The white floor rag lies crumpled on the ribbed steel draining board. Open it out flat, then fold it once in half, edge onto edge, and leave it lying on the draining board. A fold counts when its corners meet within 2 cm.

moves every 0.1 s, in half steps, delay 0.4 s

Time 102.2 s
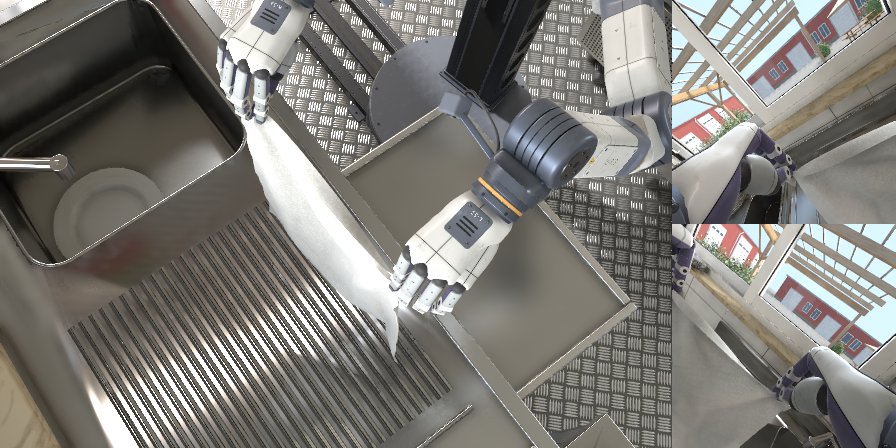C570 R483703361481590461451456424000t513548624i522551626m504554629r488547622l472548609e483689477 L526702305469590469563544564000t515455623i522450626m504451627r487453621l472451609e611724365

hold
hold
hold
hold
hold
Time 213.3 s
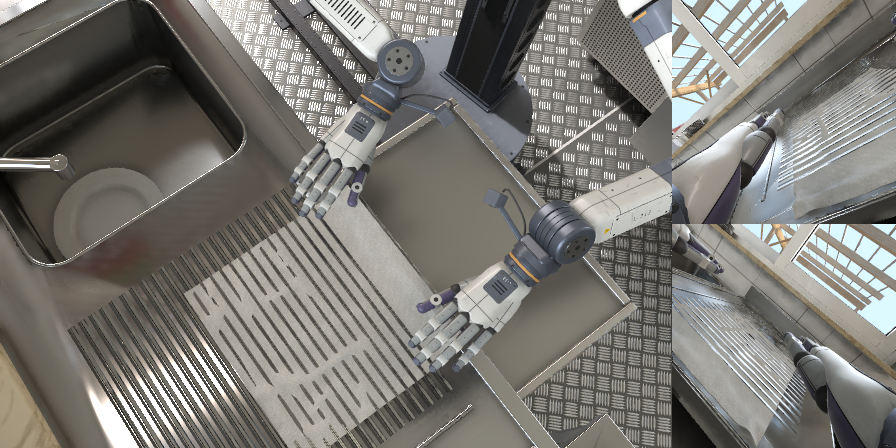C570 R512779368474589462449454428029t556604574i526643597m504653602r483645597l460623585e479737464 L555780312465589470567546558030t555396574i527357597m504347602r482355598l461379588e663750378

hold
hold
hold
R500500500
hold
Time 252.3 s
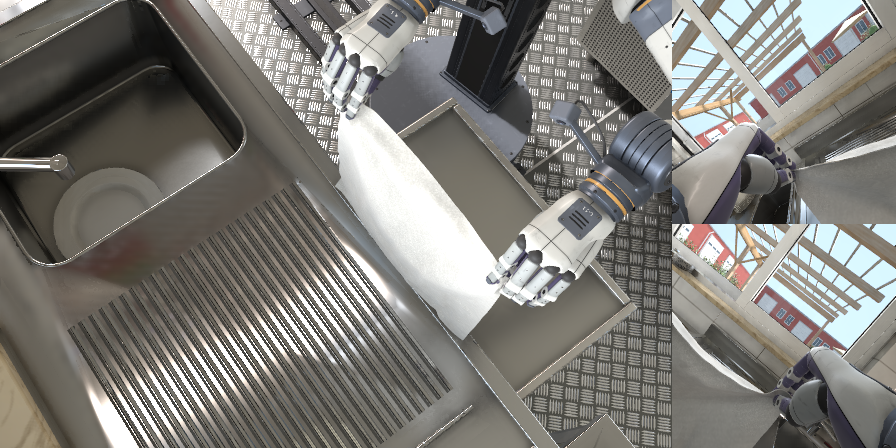C570 R513714370463582456448443437000t516539623i520549625m505546625r487547622l473549609e492687472 L558712312458582462561557555000t516460626i523450625m503454625r488453622l472451609e655735371

R528512520504500498500 L527512522502500497500
R520518513 L516516515
R514524509501500498500 L511522512
R510526506 L507524507
R506522506 L504524505
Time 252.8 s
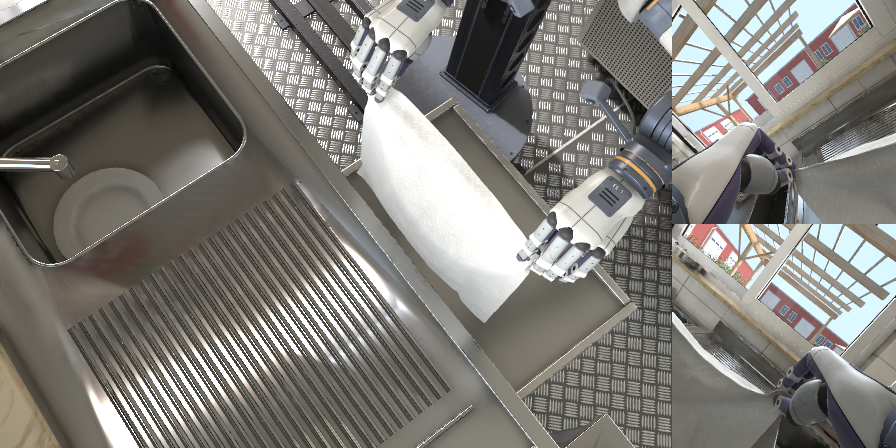C570 R522716377465584458446446435000t516539623i520549625m505546625r487547622l473549609e494685473 L568714319460584464562554557000t516460626i523450625m503454625r488453622l472451609e665735376

R502514504 L502516501
R499510502 L500512500
hold
R500502500
hold
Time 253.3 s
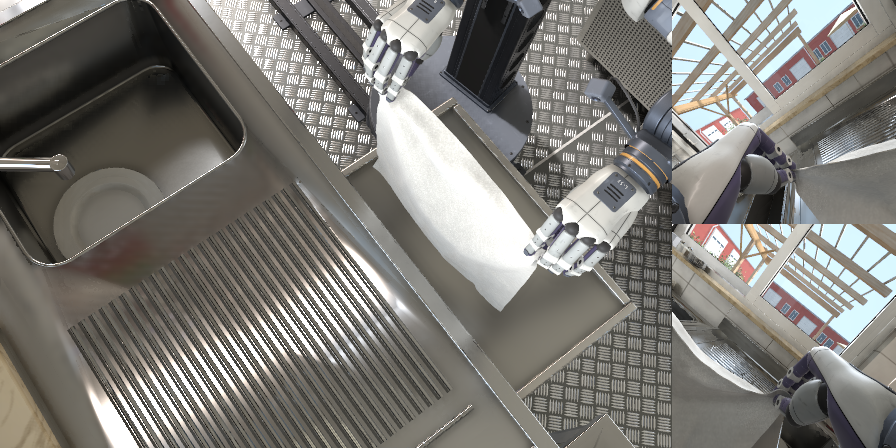C570 R525721379466584459446446435000t516539623i520549625m505546625r487547622l473549609e494686472 L570719321461585464563553557000t516460626i523450625m503454625r488453622l472451609e669735380

hold
hold
L500500500
hold
hold
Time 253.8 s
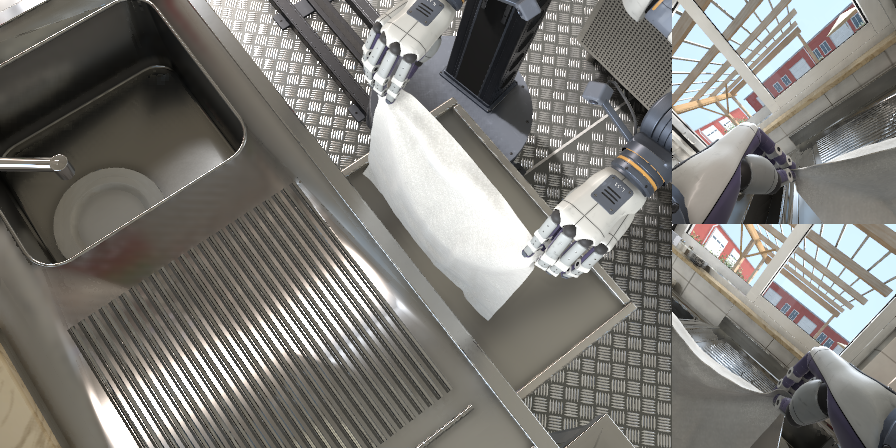C570 R525722379466585459446447435000t516539623i520549625m505546625r487547622l473549609e494686472 L570720321461585464563553557000t516460626i523450625m503454625r488453622l472451609e670735380

hold
hold
hold
hold
hold
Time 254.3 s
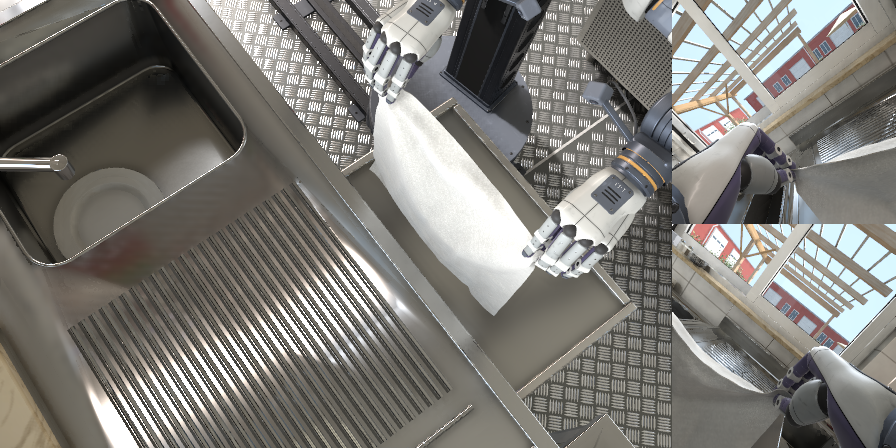C570 R525722379466585459446447435000t516539623i520549625m505546625r487547622l473549609e494686472 L570720321461585464563553557000t516460626i523450625m503454625r488453622l472451609e670735380

hold
hold
hold
hold
R497500498 L498500499
R495500497 L498500496
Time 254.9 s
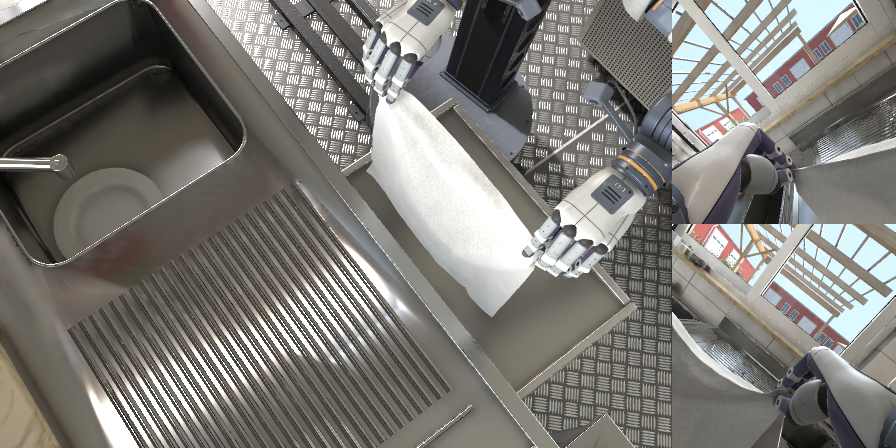C570 R525722379466585459446447435000t516539623i520549625m505546625r487547622l473549609e494686472 L570720321461585464563553557000t516460626i523450625m503454625r488453622l472451609e670735380

R490500494 L493500493
R486500491 L488502490
R482502487499500502500 L482504487499500502500
R477504483 L478508482
R472506480496500502500 L476510478498500503500
R467506477 L471510475498502503500
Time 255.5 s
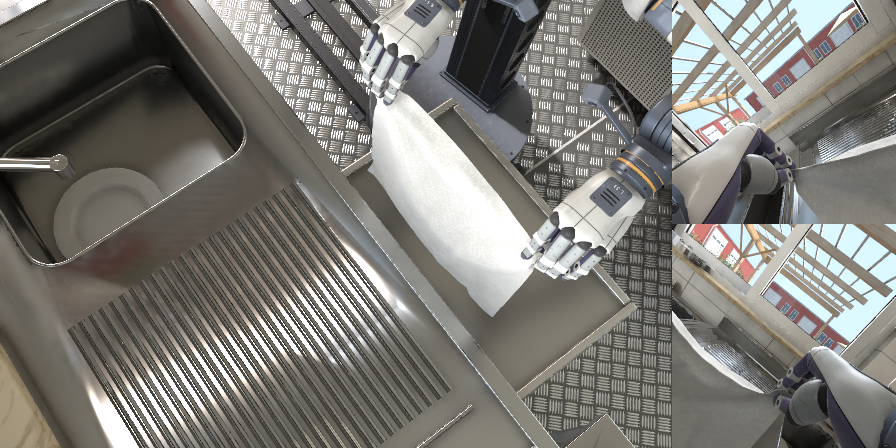C570 R524722378466585459446447435000t516539623i520549625m505546625r487547622l473549609e493687472 L569721320461585464563553557000t516460626i523450625m503454625r488453622l472451609e668735379

R465508473496500502500 L466510476496502502500
R460508470 L459508474496500502500
R460512470496500502500 L459512472498500503500e467504481
R460512470496500502500 L459512467497500505500
R460514470496500502500 L462512466
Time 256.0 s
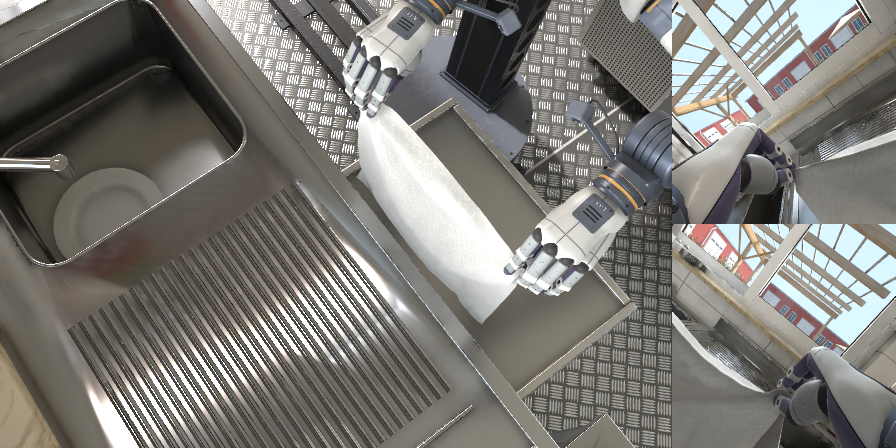C570 R517724372465583457447444436000t516539623i520549625m505546625r487547622l473549609e491689471 L562722315458583463562555555000t516460626i523450625m503454625r488453622l472451609e663737375

R458512469496500502500 L461514468496498502500
R459514467496500502500 L461514468496498502500
R460514470495500504500 L458514469495500504500
R462514471495500504500 L461514468497500505500
R462514471495500504500 L460518470497500505500
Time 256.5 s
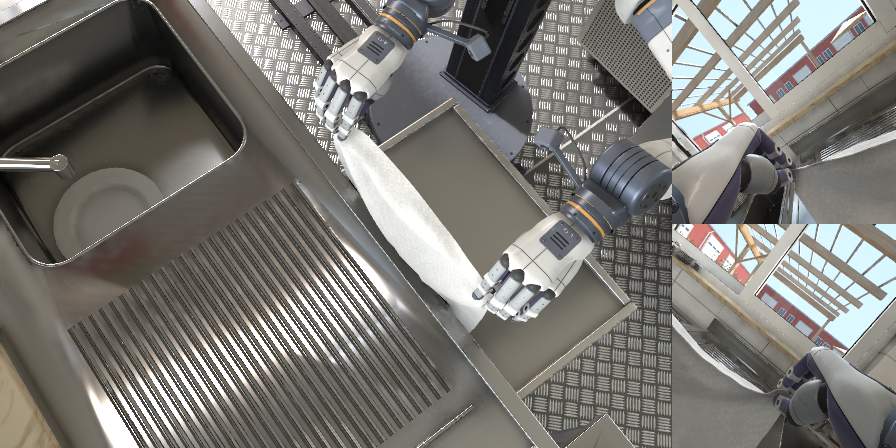C570 R507727365463581455448442438000t516539623i520549625m505546625r487547622l473549609e489694470 L552725307457581462561558554000t516460626i523450625m503454625r488453622l472451609e654739371

R460514470495500504500 L462516471495500504500
R460516470495500504500 L461514473495500504500
R462512471495500504500 L461510473495500504500
R462510471495500504500 L461510473497500505500
R462510471495500504500 L461510473497500505500
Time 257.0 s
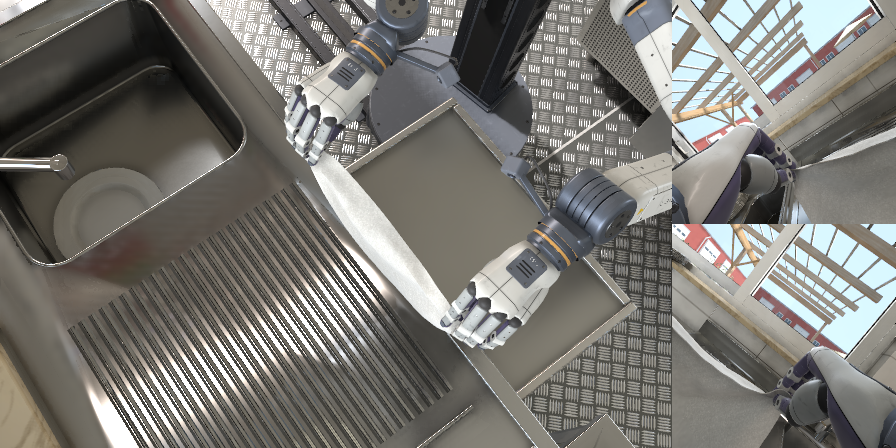C570 R497730357460578452450438440000t516539623i520549625m505546625r487547622l473549609e488698468 L542729299454579459559562552000t516460626i523450625m503454625r488453622l472451609e644742367

R462510471 L461512473495498504500
R462512471496500502500 L459514472495498504500e461502494
R461514473495500504500 L462514471495500504500
R461512473 L466508471497500505500
R464510475496500502500 L471504475498500503500
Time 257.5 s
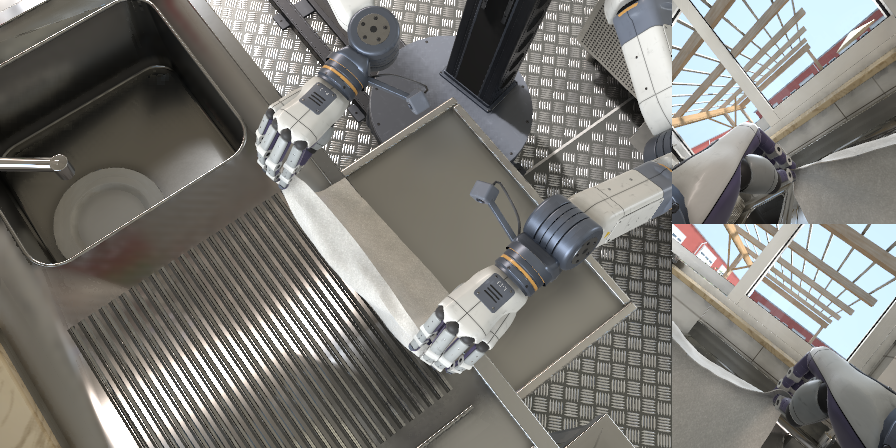C570 R487733349458576450452435442000t516539623i520549625m505546625r487547622l473549609e487703465 L532732292451576457556565551000t516460626i523450625m503454625r488453622l472451609e634744365

R469506478496500502500e498528489 L472502480498500503500
R477506481 L475502484
R482504484498500503500e498528492 L478504486
R487502487 L482502487497500501500
R489500491e496522495 L488502490
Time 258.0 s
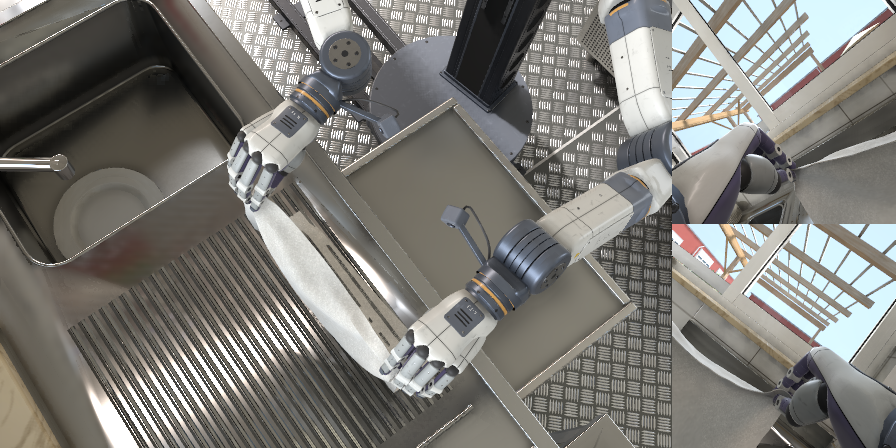C570 R478735343457573447453432444000t516539623i520549625m505546625r487547622l473549609e488709462 L524734285449573455554568549000t516460626i523450625m503454625r488453622l472451609e624744364

R494498494 L492500495499500502500
R497500498498500499500
L500502500
hold
hold
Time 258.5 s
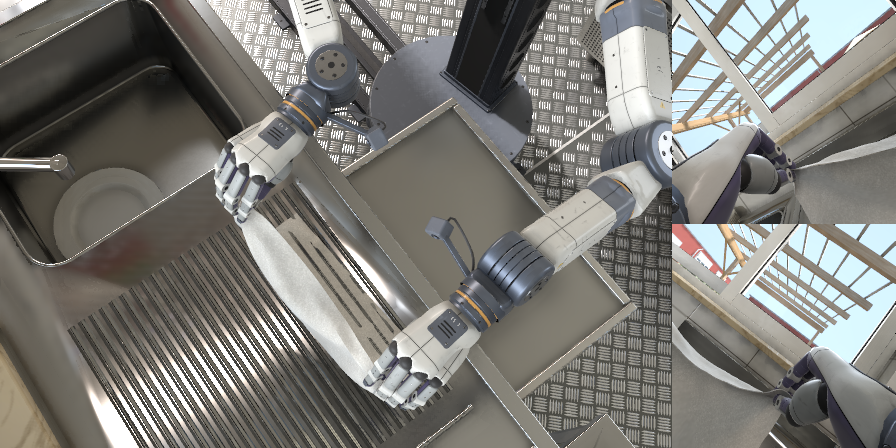C570 R475736340456572447454431444000t516539623i520549625m505546625r487547622l473549609e488714460 L520734282448572454554569548000t516460626i523450625m503454625r488453622l472451609e619743364

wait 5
R497502501e497512501 L497500498
R496502500499500502500 L494500494
R492508497e495522497 L489502491499500502500
R492510495499500502500 L484502488
R489516491499500502500 L479508484496498502500
R488520490496500502500 L476512482496498502500
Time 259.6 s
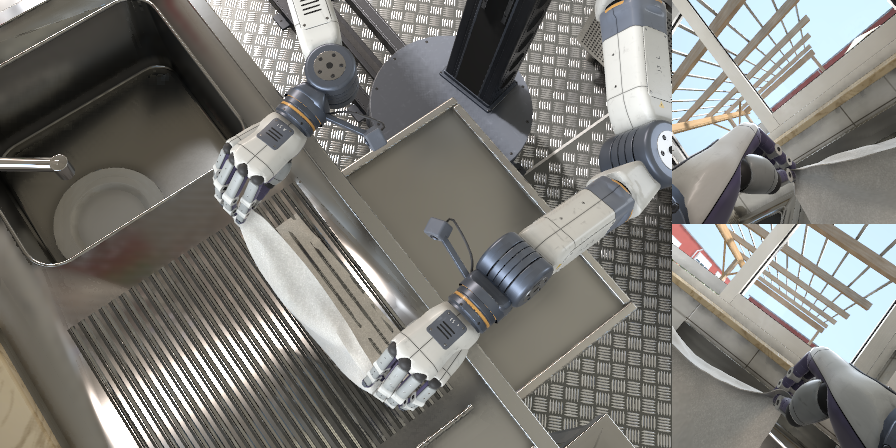C570 R474736340456572446454431445000t516539623i520549625m505546625r487547622l473549609e487716460 L520735282448572454554569548000t516460626i523450625m503454625r488453622l472451609e618744364

R486522489495500504500 L476516482496498502500
R483526489 L480516483498498503500
R481528488498500503500 L481520485498500503500
R483532489 L482526487
R484534488497500501500 L484532488497500501500
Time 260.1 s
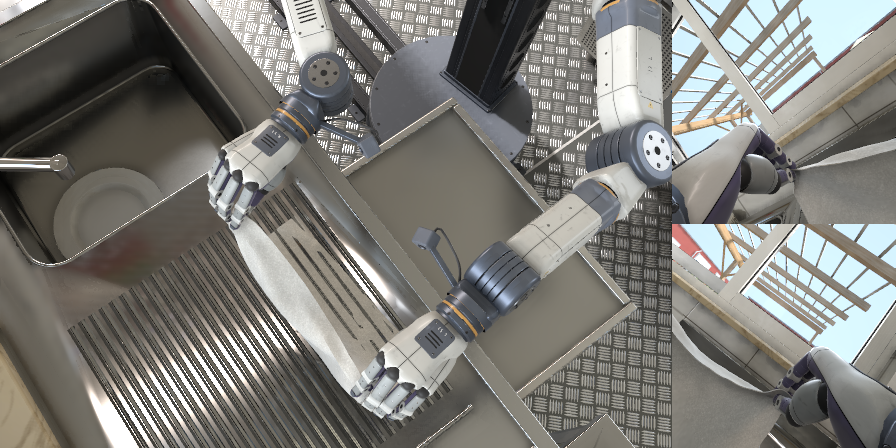C570 R472739338455570445455429446000t516539623i520549625m505546625r487547622l473549609e487720459 L515736279447570452552571547000t516460626i523450625m503454625r488453622l472451609e612744364

R483536489497500501500 L485534490
R483534489496500502500 L488538490498500503500
R485534490e514512490 L491540492498500503500
R488530490 L494538494e492514505
R491526492499500502500 L498530496
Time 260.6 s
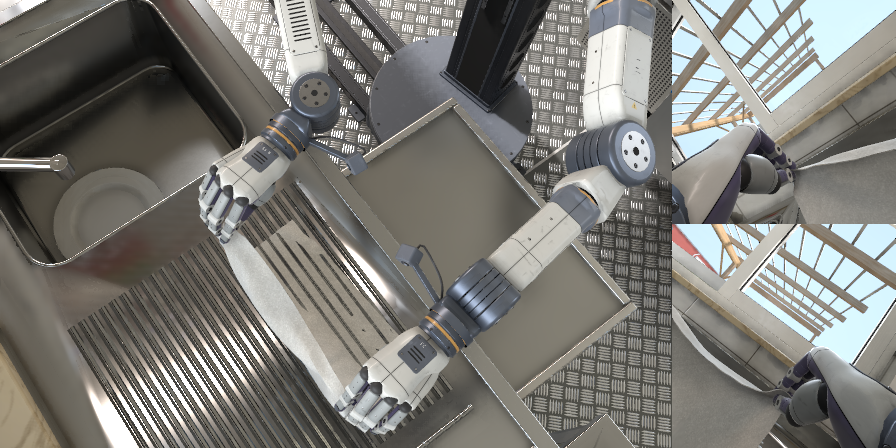C570 R467747335453568444456427448000t516539623i520549625m505545625r487547622l473549609e489726457 L510742275446568451551573546000t516460626i523450625m503454625r488453622l472451609e606745365

R493518496 L499520497
R497514498 L500518500
L498506499
hold
hold
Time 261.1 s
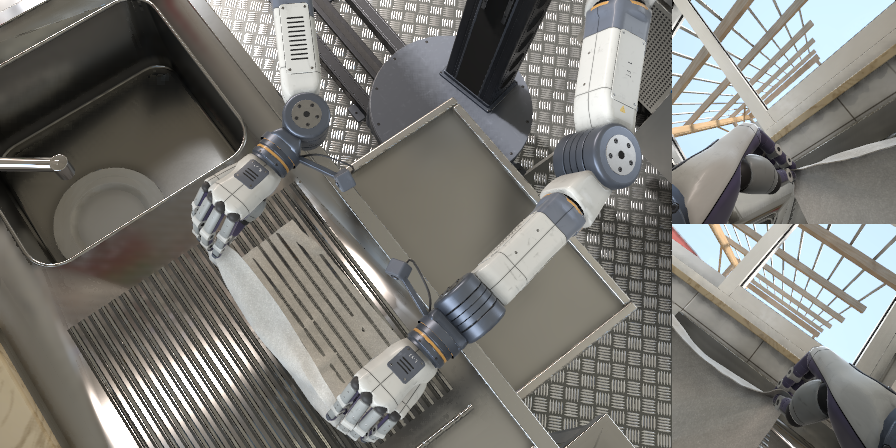C570 R464754332452567443457426449000t516539623i520549625m505545625r487547622l473549609e491729455 L509751273445567450550574545000t516460626i523450625m503454625r488453622l472451609e604749366

hold
R500500500
hold
hold
hold
hold
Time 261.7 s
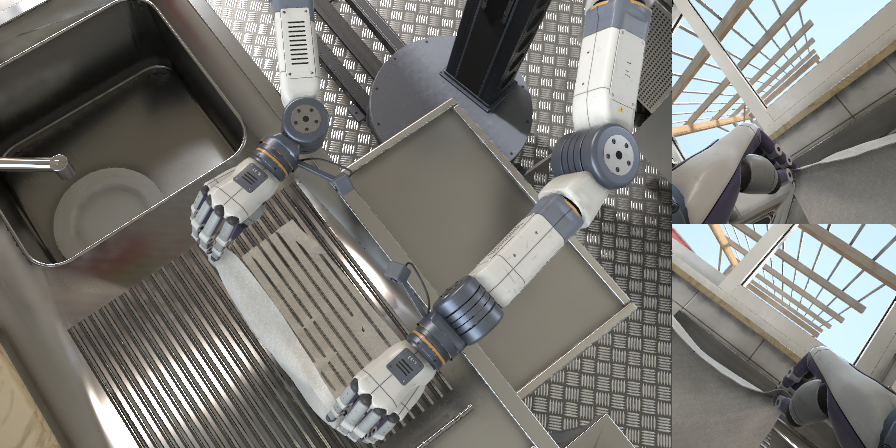C570 R464755332452567443457425449000t516539623i520549625m505545625r487547622l473549609e492729454 L509752273445567450550574545000t516460626i523450625m503454625r488453622l472451609e603749366

R502502501 L502502501
R503506502 L503506502
R507512504 L507514504
R509516508501500498500 L509520508
R512522510 L514528511
R513528513 L518532516
R517532518503500499500 L522536518501502498500
R518532521504500498500 L524534518
R519534522e493488507 L526534519
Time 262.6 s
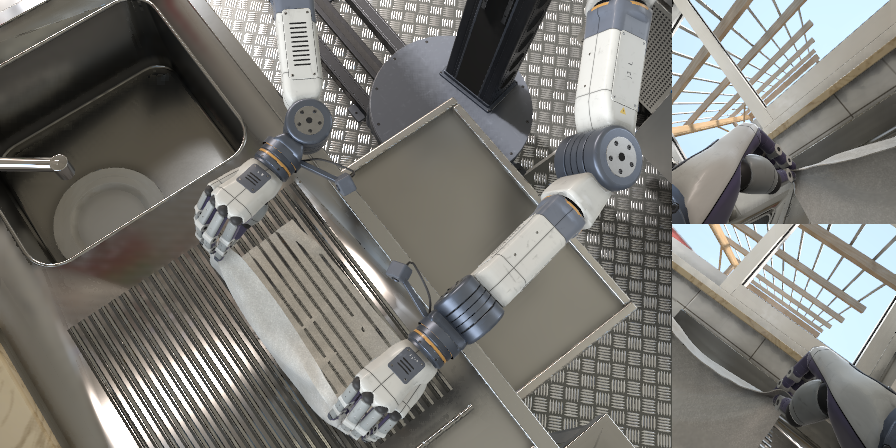C570 R465758333453567443457426449000t516539623i520549625m505545625r487547622l473549609e491729455 L510755274445567450550574545000t516460626i523450625m503454625r488453622l472451609e607752366

R520534520 L525534521503500499500
R523528517501500498500 L525534521504500498500
R523528517502500497500e496496502 L526532523
R523528517504500498500 L526532523502500497500
R523526517 L527528522
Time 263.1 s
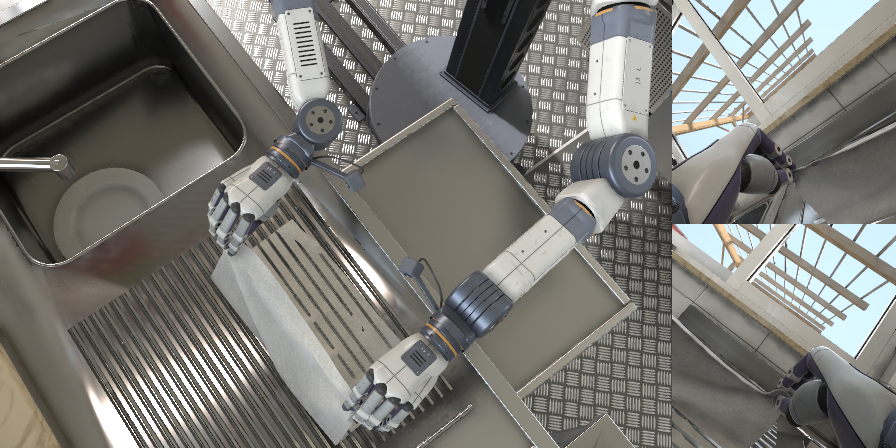C570 R470766338453569444456427447000t516539623i520549625m505545625r487547622l473549609e489727457 L516764279445568451551574545000t516460626i523450625m503454625r488453622l472451609e616760367

R522522514503500499500 L523524517
R519518512 L519520512
R512512507501500498500 L513514506
R508508505 L508508503501500498500
L503504502
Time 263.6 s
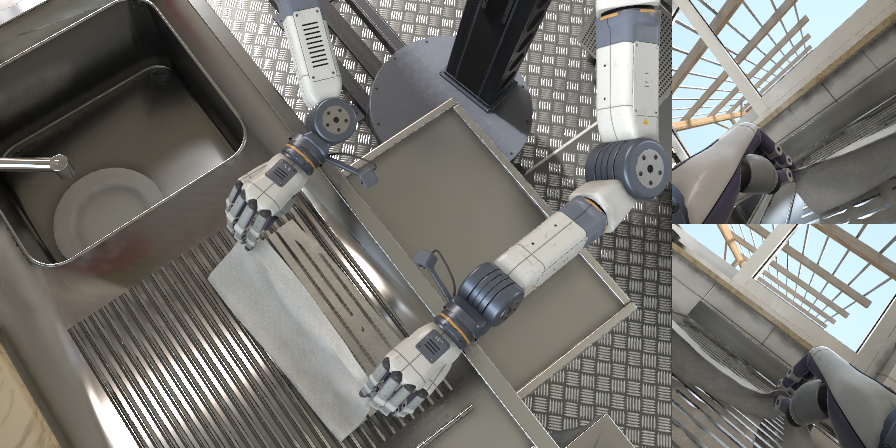C570 R475773342454570445455429446000t516539623i520549625m505546625r487547622l473549609e488727457 L522771284447570452552572547000t516460626i523450625m503454625r488453622l472451609e624766370

hold
hold
hold
hold
R502502501 L502502501
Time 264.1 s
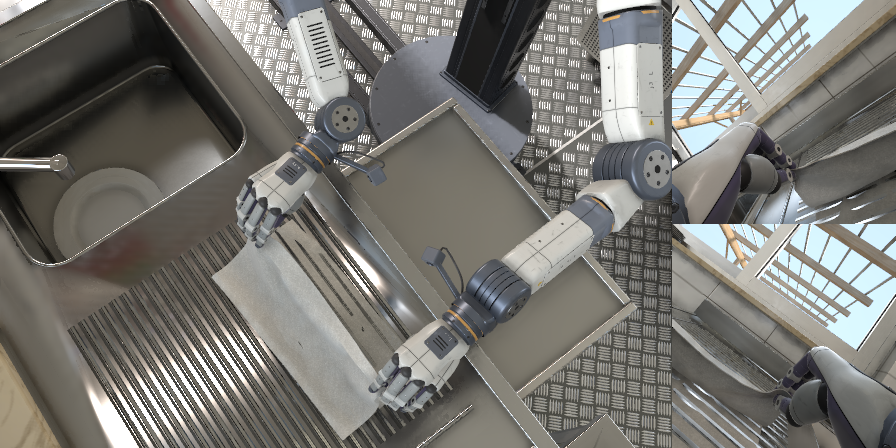C570 R478775343455571445455429446000t516539623i520549625m505546625r487547622l473549609e488728457 L524774286447570452552571547000t516460626i523450625m503454625r488453622l472451609e626768370

R503504502 L503504502
R507510504 L508510505
R510514506 L511514509
R512520510 L516518512
R514522511 L519522515501500498500
R516524512501500498500 L522524514
R519522512 L519524515
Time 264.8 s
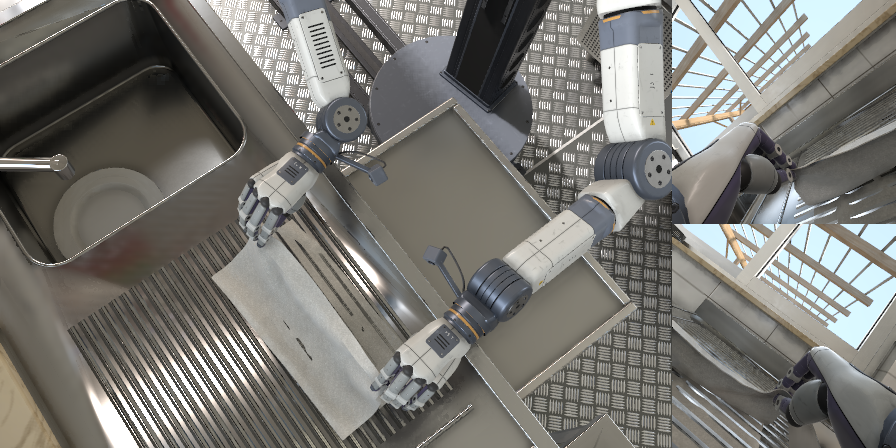C570 R479777344455571445455429446000t516539623i520549625m505546625r487547622l473549609e488728457 L526776287447570452552571547000t516460626i523450625m503454625r488453622l472451609e628769371

R516524512 L520526513503500499500
R515524514 L519526512
R513520513502500501500 L517522511
R512516510 L514522511
R509512508 L510514506
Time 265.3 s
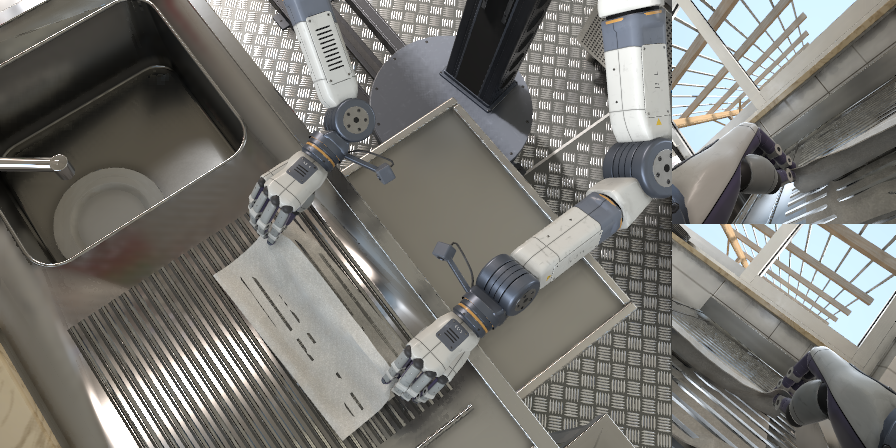C570 R483782347456571446454430445000t516539623i520549625m505546625r487547622l473549609e489728456 L531781290448571453553570548000t516460626i523450625m503454625r488453622l472451609e633773374

R506508506501500498500 L507510504
hold
L502502501
hold
hold
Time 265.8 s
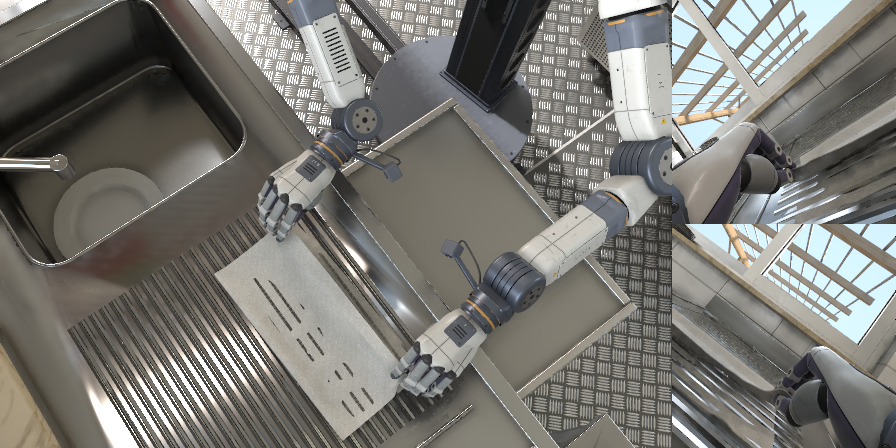C570 R485786350456572446454430445000t516539623i520549625m505546625r487547622l473549609e490728456 L534786292448572453553570548000t516460626i523450625m503454625r488453622l472451609e637775376

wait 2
R500502500 L502502501
R503504499499500502500 L503504502
R506508502 L508508505
R507510504499500502500 L513512506497500501500
R506514506497500501500e515492491 L514514509
R507514507496500502500 L512514510499500502500
R510514506e516496489 L512514507499500502500
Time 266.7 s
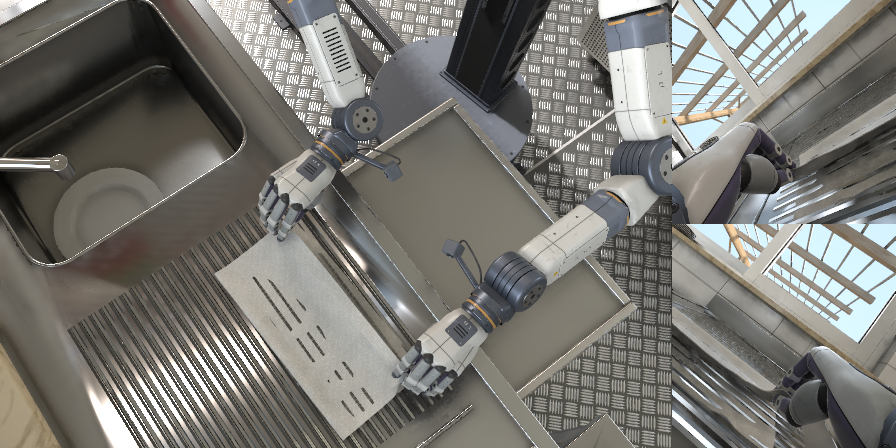C570 R486787350456572446454430445000t516539623i520549625m505546625r487547622l473549609e490728456 L534787293448572453553570548000t516460626i523450625m503454625r488453622l472451609e638776376

R507514507499502502500 L512514507
R507512504 L510510506499500502500
R505510503499500502500e508502495 L507506504
hold
hold
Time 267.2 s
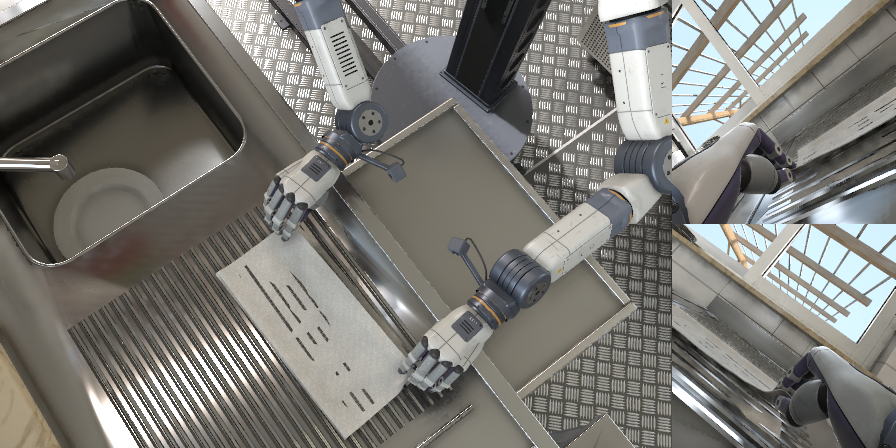C570 R488790351455570445455428446000t516539623i520549625m505546625r487547622l473549609e493727454 L537790295448570452552571547000t516460626i523450625m503454625r488453622l472451609e641779379

hold
hold
R498494499i499485493 L499494502t502469487i497514494m502506497
R498490499t501514494i500492496m500500498r500504500l499504500 L501490503t502479491i498506497m501501498r499495500l499496500
R502490501t500501499i501508501m499511501r500511500l498511501 L502488504t501497497i500495499m501490500r500491500l499490501
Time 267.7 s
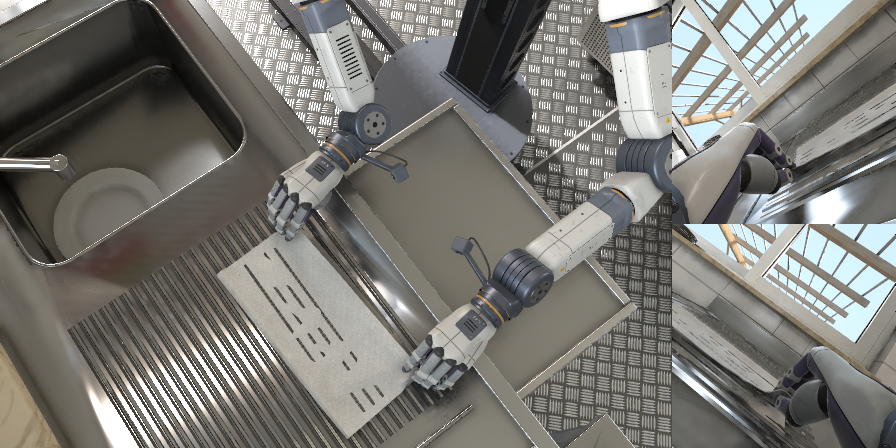C570 R488791352454569444456428447000t516539623i520549625m505545625r487547622l473549609e494727453 L539791295447570452552572547000t516460626i523450625m503454625r488453622l472451609e641780380

R504494505t499491501i500515501m499517501r500515501l499513500 L505492503t501510499i501488500m500487500r499480502l499483501
R507496507t499489502i499517501m500514500r500510500l500514500 L507496504t500514500i500485500m501486500r500486500l500488500
R509496508t500490502i499510500m500510500r500508500l501508499 L510498506i500490500m501488501l501494499
R514498509i500503499m500504500l501505500e496500502 L514500509t500505500i500497499m501494500l501497499
R515500510t500499500 L517500511i500501500
R519502512 L516498512
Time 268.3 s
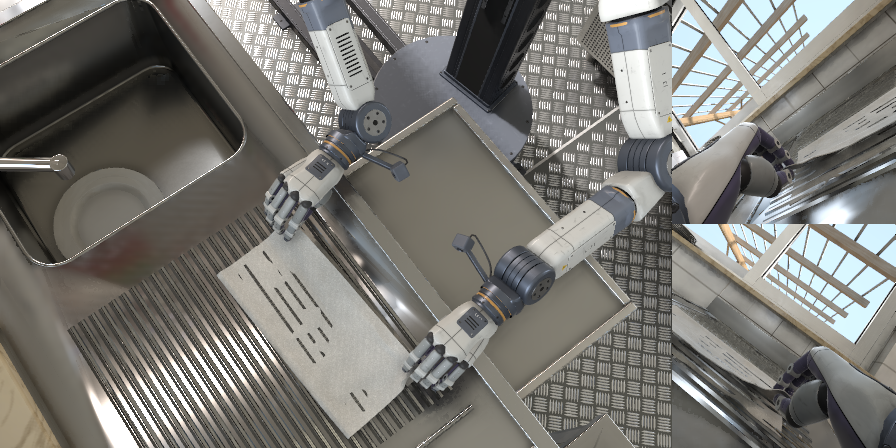C570 R489790352454569444456428447009t515535623i521559626m504559625r487560622l471561610e494726454 L539789296447570452552572547007t515463624i521441626m503443625r487439623l471438610e643780380

R519498512 L516498512i500501500
R520496513 L518498513
R518498513 L518498513
R518498513e495500504 L518496513
R514494511 L519494512
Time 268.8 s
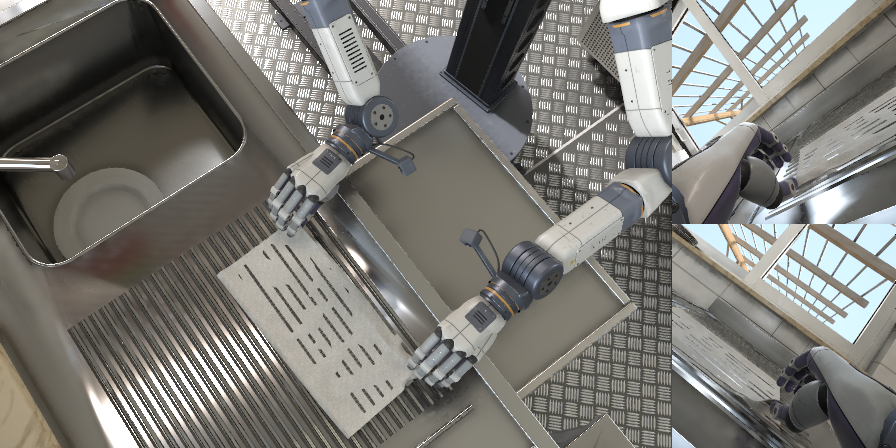C570 R492789355454569444456428447021t515529624i521565625m504565625r487565622l472568610e493725454 L543789298447570452552572547022t515471624i521435626m504435625r487435621l472433609e647780382

R514492509 L519494512
R512490507 L515494510
R510492506e496500502 L509496508
R507496504 L505496503e509490501
R502498501 L502496501
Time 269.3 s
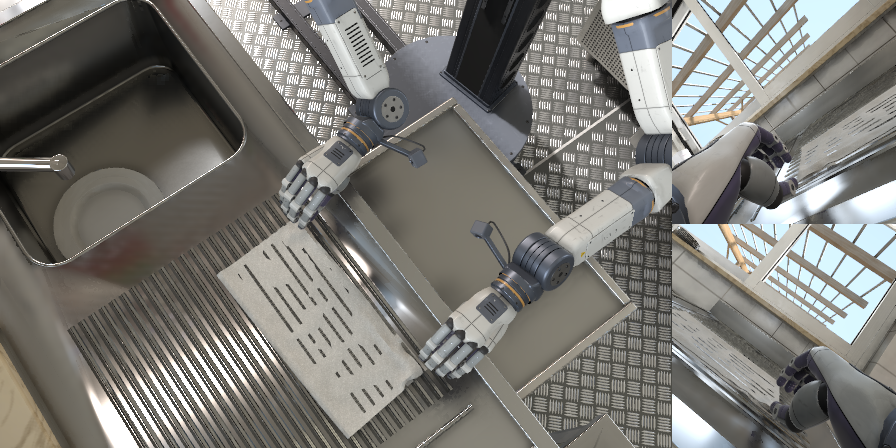C570 R496788358454569444456428447021t515529624i521565625m504565625r487565622l472568610e493724454 L547788302447570452552572547021t515471624i521435625m504435625r487435621l472433609e652780384

hold
R500500500
hold
hold
R501494503t500488500i500512500m500512500r500511500l500512500e493502503 L502494501t500513500i500487500m500487500r500489500l500487500
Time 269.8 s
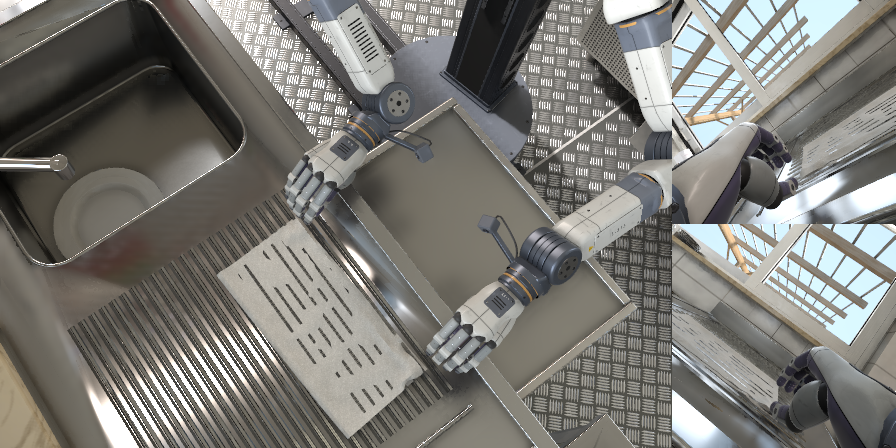C570 R498787359454569444456428447021t515529624i521565625m504565625r487565622l472568610e493724455 L549786303447570452552572547021t515471624i521435625m504435625r487435621l472433609e654779384

R504486505501500498500t500476500i500524500m500520500r500524500l500523499 L505486503t500524500i500475500m500479501r500479501l500476499
R510474511502500497500t500477500i500523500m500523500r500522500l499521499e483494513 L509474508501502498500t500523500i500477500m500482501l499479499
R516464515505500496500r500514499l500511498e477494518 L512466510502502497500m500486500r500485500l501488498
R522452521505500496500l501503499e468496525 L519452515503500495500r500492499
R523444527506500494500i500501500l501502499e470492526 L523446519505500496500l501499500
R526444533506500494500l500503499 L530444524505500496500
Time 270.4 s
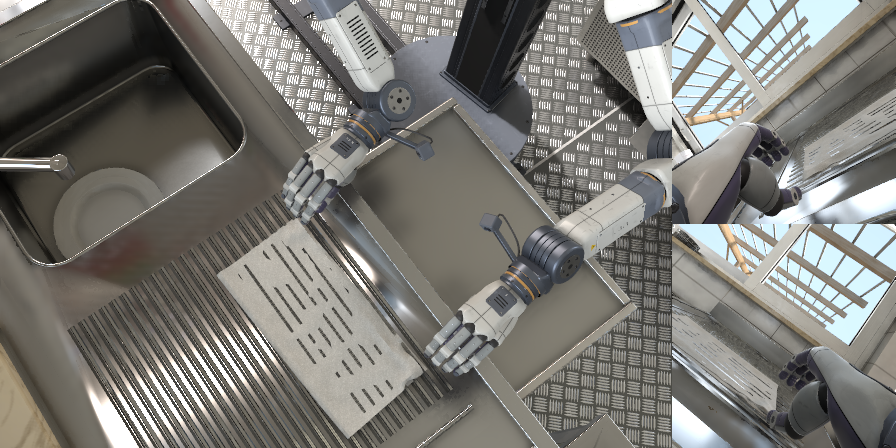C570 R499784360454570445455428446061t515509625i521586625m504583625r487586622l472589609e491723456 L550784304447570452552571547062t515492625i521413626m504416626r487417623l472411609e655777384

R528446534505500496500 L532448528506500494500
R531450536505500496500 L534450529504500493500
R529452540506500494500 L537454531504500493500
R530454545506500494500 L542458531506500494500
R532458551506500494500 L545458533505500496500
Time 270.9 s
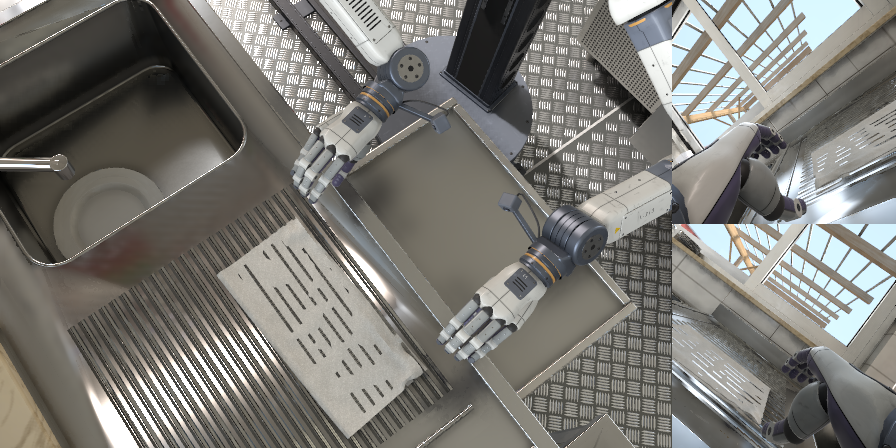C570 R505772367458574448452433443073t515503624i521591625m504590625r487591621l473592608e485719461 L556772309450574455555567549073t515497624i521409625m504409625r487409622l473408608e664766383

R529466547507500497500 L538462534505502496500e550368518
R526472540 L529468533503502495500e536338518
R522476536504500498500e501476510 L528472530503502495500
R519480541505500496500 L534478529505500496500
R519474541 L537472524504500498500
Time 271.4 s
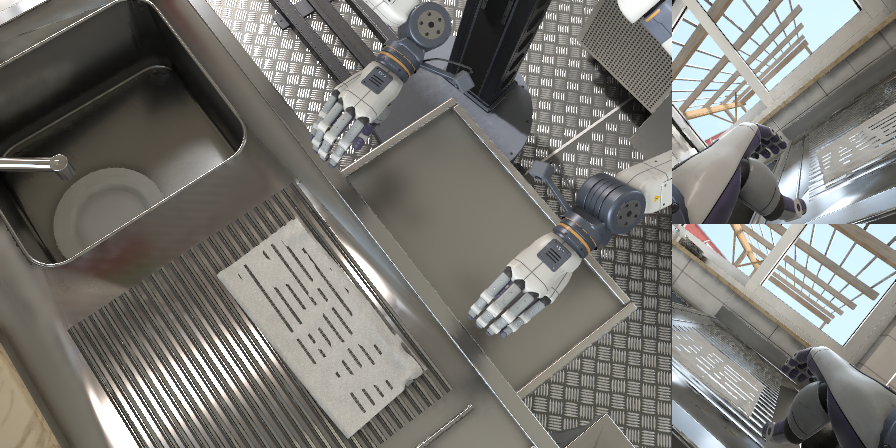C570 R513761378461578452450438440073t515503624i521591625m504590625r487591621l473593608e483710466 L566761317453578458558563552073t515497624i521409625m504409625r487409622l473408608e676745386

R518486535504500498500 L529486521504500498500
R513490520 L518490513
R505498508
hold
L500502500
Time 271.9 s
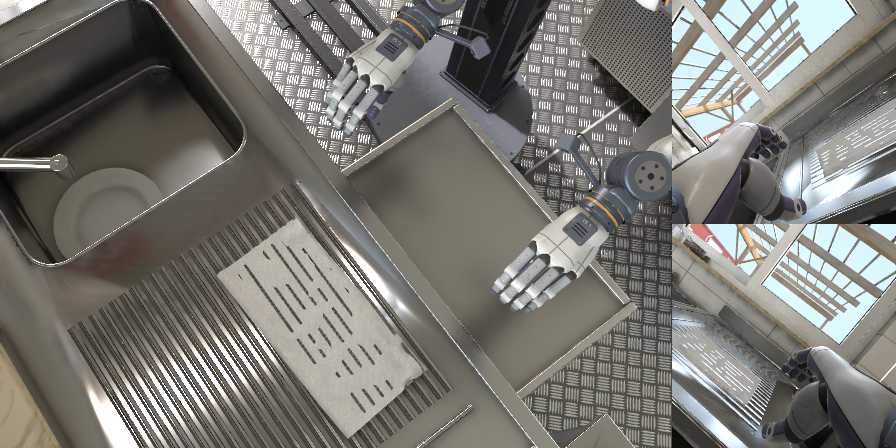C570 R518756388462580454449440438073t515503624i521591625m504590625r487591621l473593608e483705469 L573755323455580460560560553073t515497624i521409625m504409625r487409622l473408608e681717393

hold
hold
hold
hold
hold
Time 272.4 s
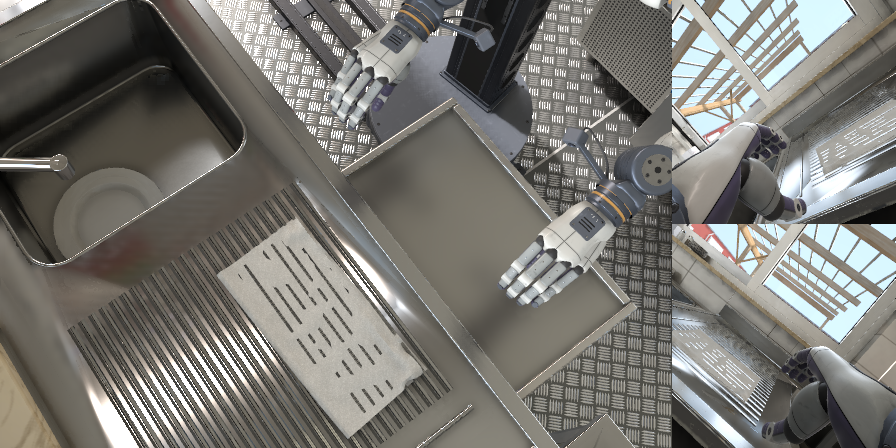C570 R519755389463581454448441438073t515503624i521591625m504590625r487591621l473593608e483704469 L574755324456580460560560553073t515497624i521409625m504409625r487409622l473408608e682716394

hold
hold
hold
hold
hold
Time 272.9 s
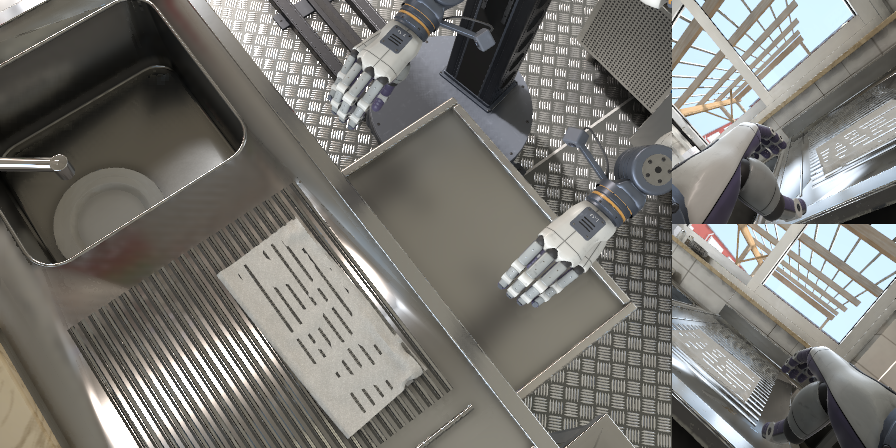C570 R518755389463581454448441438073t515503624i521591625m504590625r487591621l473593608e483704469 L574755324456580460560560553073t515497624i521409625m504409625r487409622l473408608e682716394

hold
hold
hold
hold
hold
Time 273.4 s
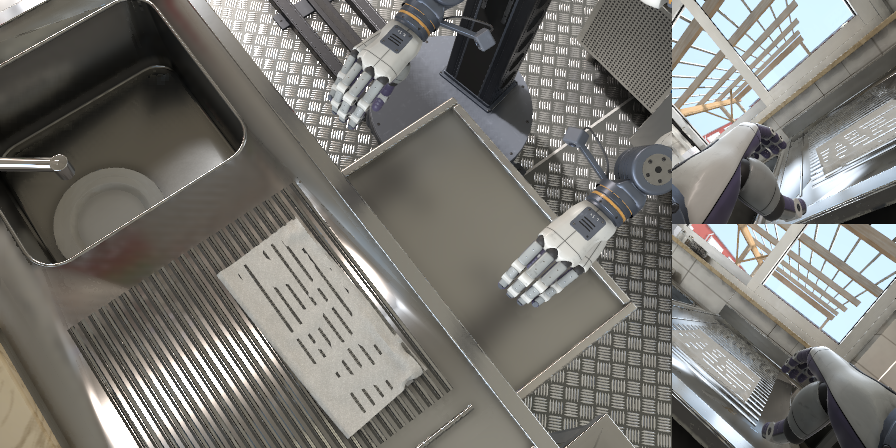C570 R518755389463581454448441438073t515503624i521591625m504590625r487591621l473593608e483704469 L574755324456580460560559553073t515497624i521409625m504409625r487409622l473408608e682716394

done
